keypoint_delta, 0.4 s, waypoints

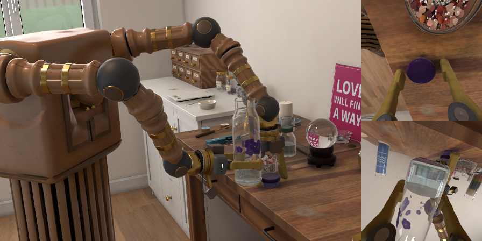R 146 463 1277, 90 18 40, -41 0 91, 71. L 224 564 1398, 1 100 -4, 90 0 44, 80. Camera 591, -2 26 97, 100 8 0

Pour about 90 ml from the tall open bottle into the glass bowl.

R500499500495500509503500492 L488456508511498484512500483
